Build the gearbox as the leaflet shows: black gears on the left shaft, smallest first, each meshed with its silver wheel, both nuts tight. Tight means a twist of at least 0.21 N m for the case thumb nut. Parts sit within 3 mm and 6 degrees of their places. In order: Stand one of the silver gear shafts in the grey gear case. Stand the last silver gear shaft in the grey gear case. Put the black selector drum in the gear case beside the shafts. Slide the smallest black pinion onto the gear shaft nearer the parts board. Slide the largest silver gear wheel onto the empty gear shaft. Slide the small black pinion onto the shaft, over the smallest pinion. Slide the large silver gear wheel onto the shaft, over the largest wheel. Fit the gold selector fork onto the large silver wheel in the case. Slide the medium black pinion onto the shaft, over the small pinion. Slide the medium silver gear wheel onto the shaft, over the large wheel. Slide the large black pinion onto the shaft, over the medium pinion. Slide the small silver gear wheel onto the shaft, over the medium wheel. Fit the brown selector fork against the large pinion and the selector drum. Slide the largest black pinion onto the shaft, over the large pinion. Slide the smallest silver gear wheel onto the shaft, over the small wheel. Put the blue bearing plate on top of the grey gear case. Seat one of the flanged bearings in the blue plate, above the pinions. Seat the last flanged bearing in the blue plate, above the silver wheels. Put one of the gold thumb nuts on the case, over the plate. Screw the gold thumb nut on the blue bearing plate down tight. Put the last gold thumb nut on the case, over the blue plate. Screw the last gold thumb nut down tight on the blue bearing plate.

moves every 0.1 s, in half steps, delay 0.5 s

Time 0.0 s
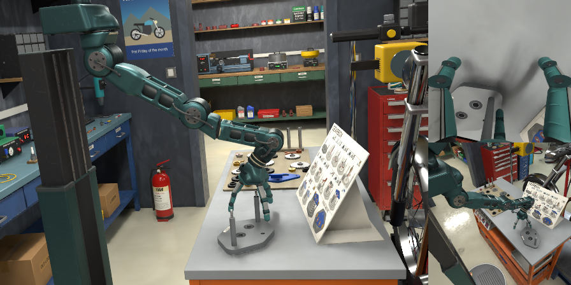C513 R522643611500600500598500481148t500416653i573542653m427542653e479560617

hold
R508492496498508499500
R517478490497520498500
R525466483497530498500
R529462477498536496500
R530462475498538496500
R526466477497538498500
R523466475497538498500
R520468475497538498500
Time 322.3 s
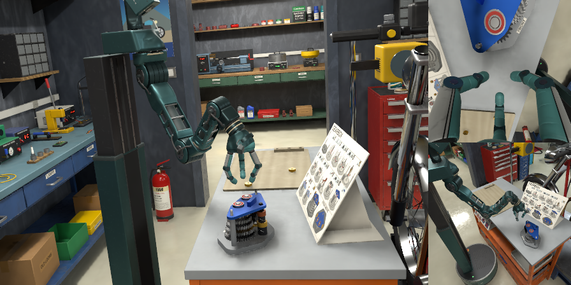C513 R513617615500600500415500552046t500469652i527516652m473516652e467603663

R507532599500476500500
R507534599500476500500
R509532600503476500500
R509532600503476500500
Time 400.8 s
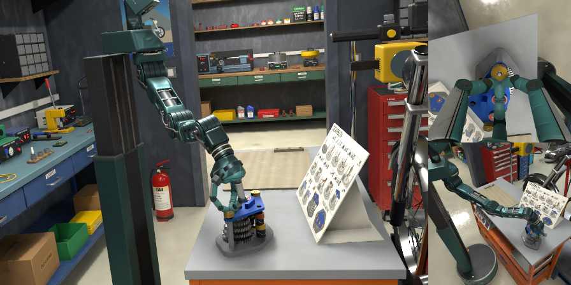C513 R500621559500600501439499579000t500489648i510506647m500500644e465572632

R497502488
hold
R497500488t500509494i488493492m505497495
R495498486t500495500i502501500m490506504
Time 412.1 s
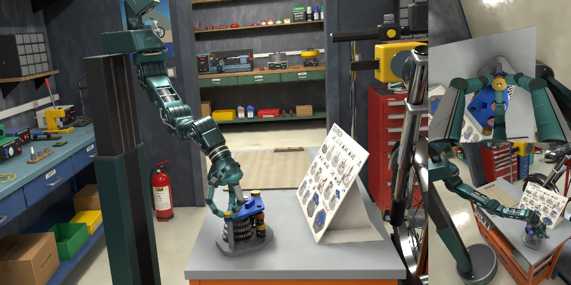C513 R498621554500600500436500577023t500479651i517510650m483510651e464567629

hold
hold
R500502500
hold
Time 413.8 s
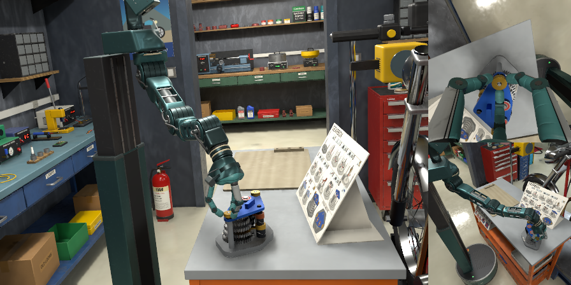C513 R498621554500600500445500583028t500477652i520511651m481511651e465568630

R500502500
Rm503498501
Ri499500500m501499499
Rt500509497i488493495m512493494
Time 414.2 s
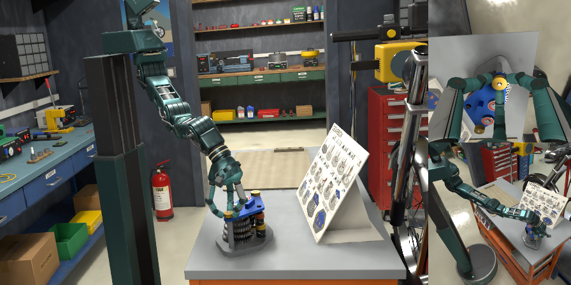C513 R498621554500600501423499563029t500477651i520511651m481511651e463563627

R500502500500502500500t500514494i482490491m517490490
R500500500498512499500t500518492i477487487m523487485
R501498498498522499500t500517492i477487486m524486484
R501498498500528500500t500518492i476486485m525485483
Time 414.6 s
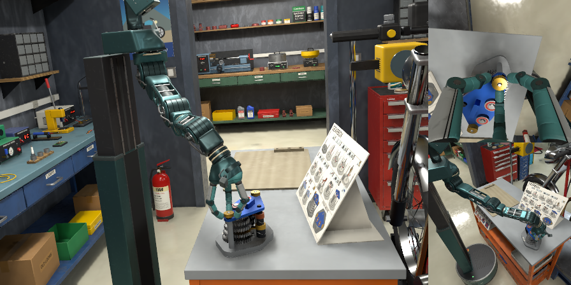C513 R498621554500600501418499557031t500474652i521512652m482510653e463560626

R501498498500532500500t500519491i475486484m527485482
R500498497500534500500
R500498497499532502500
R498500496499528502500
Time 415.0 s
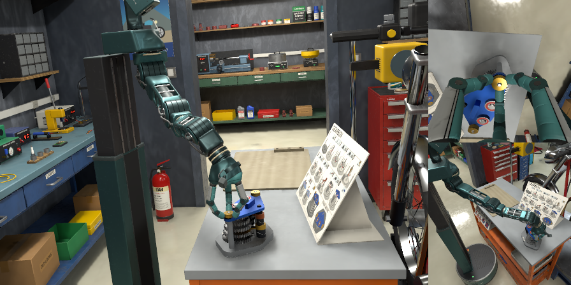C513 R498621554500600500420500560023t500478651i518510651m484509651e463562627

R498500496500524500500
R498498496500516500500
hold
R501500496
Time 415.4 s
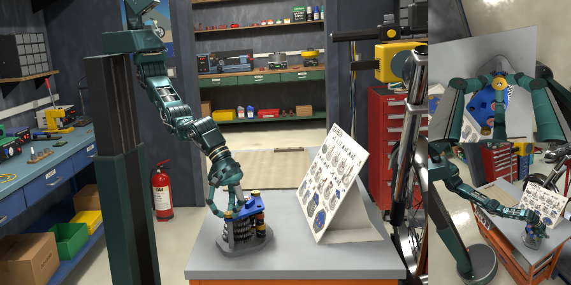C513 R498621555500600501435500576023t500478651i518510651m485509651e464567629

hold
hold
R501498496t500516492i481490489m520488487
Rt500505498i493496497m507496497
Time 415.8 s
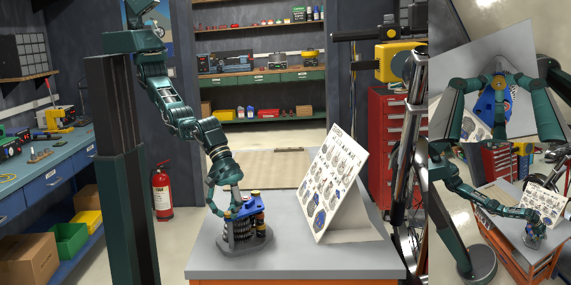C513 R498621555500600501447500585023t500478651i517510651m485509651e465568630

Rt500499500i501500500m499500500
R501496496t500499500
R501484498t500498500i502501500m500500499
R497470500500498500500t500500499i500500499m502499499
R484470505500492500500t500497500i502501500m500500499
R465478511500486500500t500491501i508505501m490506500
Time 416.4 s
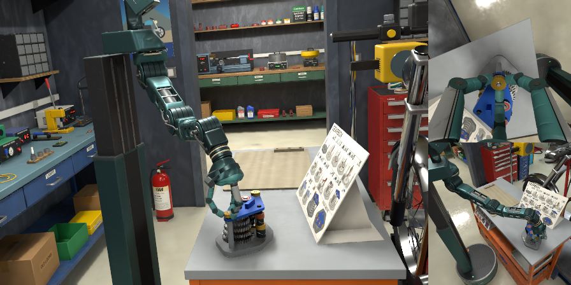C513 R498621554500600501447499585024t500477651i517510651m484509652e465568630

R445484517500484500500t500485502i514508502m484509501
R434488523500486500500t500484501i516509501m483510501
R425492532502496501500t500490500
R419492537502506501500
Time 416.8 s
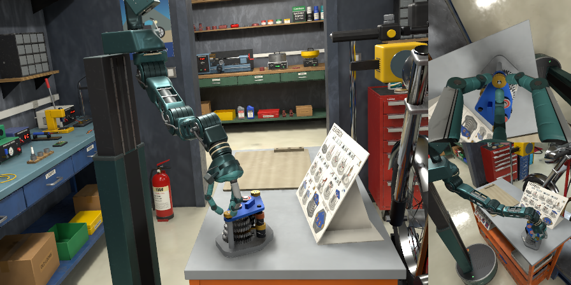C513 R498618554500600500447500585028t500476651i519511651m482510652e465568630

R420492538503508500500
R429492533503506500500
R446494523502504501500
R464496516
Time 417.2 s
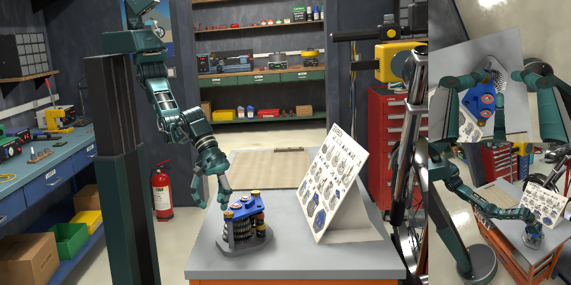C513 R487614557500600499439501579057t500461653i531518652m469518652e458576632

R483498510i501500500
hold
hold
hold
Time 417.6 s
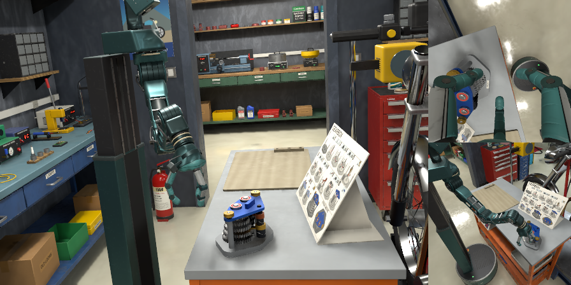C513 R471612565501600500442501581069t500457652i537521652m463521652e449586637

hold
hold
hold
hold
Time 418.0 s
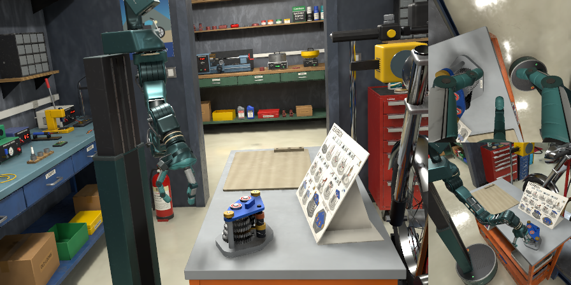C513 R466611567500600500443500582069t500457652i537522652m463521652e447588638

hold
R500500500
hold
hold
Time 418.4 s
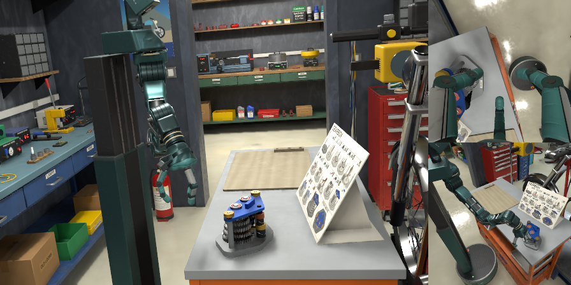C513 R466611567500600500443500582069t500457652i537522652m463521652e447588638

hold
hold
hold
hold
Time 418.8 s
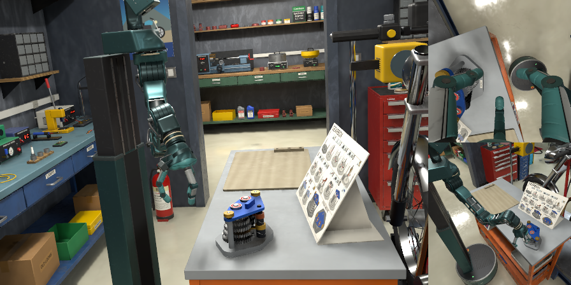C513 R466611567500600500443500582069t500457652i537522652m463521652e447588638

done
